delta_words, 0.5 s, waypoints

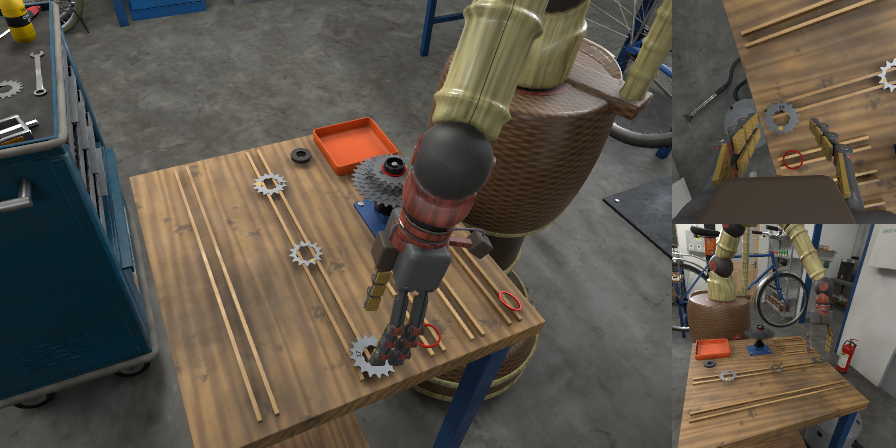R 78 600 394, -19 98 -10, -17 7 98, 82. Base. Camera 668, 2 71 70, 100 -3 0

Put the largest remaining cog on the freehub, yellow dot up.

R down 35 near 9 tipnear 1 cw 6 B500500500
